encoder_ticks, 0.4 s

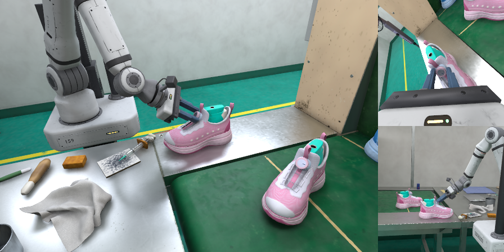R joints -35 20 134 102 42 67, 360 388 114, 0 80 -60, 82 -34 -46, 27. Torso joints 430. Camera 948 205 450, -82 23 -52, 30 95 -5
1651,2272,3576,3214,2530,2814,27,430

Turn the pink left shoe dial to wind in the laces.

1651,2272,3575,3213,2531,2881,38,430
